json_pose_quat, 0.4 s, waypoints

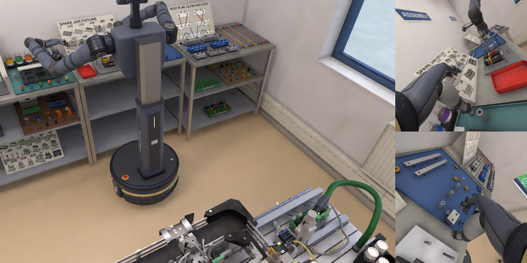R 497 -157 111, 0 0 -100, 11 -99 -1, 58, tips 15 10 124, 24 83 125, 6 83 125, -10 40 66, -21 39 59. L 581 328 143, 15 -48 -86, -25 83 -50, 96, tips 15 12 123, 21 -106 124, 4 -106 125, -13 -107 122, -28 -104 102. Base. Camera -1597 701 1247, 61 -45 -65, -53 -84 8
{"right": {"position": [0.497, -0.157, 0.111], "rotation": [0.002, -0.999, -0.054, 0.001], "gripper": 0.058, "thumb": [0.015, 0.010, 0.124], "index": [0.024, 0.083, 0.125], "middle": [0.006, 0.083, 0.125], "ring": [-0.010, 0.040, 0.066], "little": [-0.021, 0.039, 0.059]}, "left": {"position": [0.581, 0.328, 0.143], "rotation": [0.039, -0.143, 0.955, -0.258], "gripper": 0.096, "thumb": [0.015, 0.012, 0.123], "index": [0.021, -0.106, 0.124], "middle": [0.004, -0.106, 0.125], "ring": [-0.013, -0.107, 0.122], "little": [-0.028, -0.104, 0.102]}, "base": [0.000, 0.000, 0.000]}

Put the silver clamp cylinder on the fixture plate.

{"right": {"position": [0.492, -0.189, 0.091], "rotation": [0.000, -0.999, 0.048, 0.001], "little": [-0.021, 0.039, 0.058]}}
